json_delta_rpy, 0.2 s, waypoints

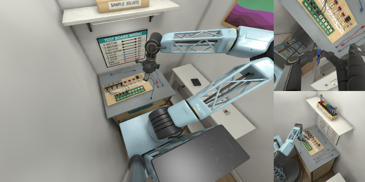R 414 -73 354, 3 2 -100, 74 -67 1, 9, tips 0 -19 175, 30 105 172, 0 13 176, -30 103 174. Base. Camera 5 178 900, 50 -20 -84, -37 -93 0

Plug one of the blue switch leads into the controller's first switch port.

{"arm": {"position": {"x": -2.9, "y": 3.4, "z": -0.1}, "rotation": {"roll": 0.9, "pitch": -0.4, "yaw": 8.0}, "grip": 0.00, "thumb": {"thumb_x": 0.0, "thumb_y": 14.8, "thumb_z": -5.9}, "index": {"index_x": 0.0, "index_y": 3.2, "index_z": -2.4}, "middle": {"middle_x": 0.0, "middle_y": -22.8, "middle_z": -10.9}, "ring": {"ring_x": 0.0, "ring_y": 4.7, "ring_z": -2.7}}, "base": {"forward": 0.1, "left": 0.0, "turn_left": 0.0}}
